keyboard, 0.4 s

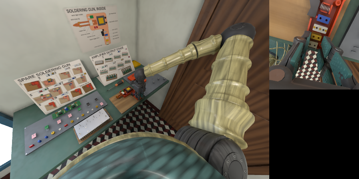R 39 605 488, 0 100 0, 75 0 66, 25. Base. Head -27 47. Camera 1453, 0 73 68, 100 0 0

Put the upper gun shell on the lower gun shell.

> a5 r38 w24 e8 z40
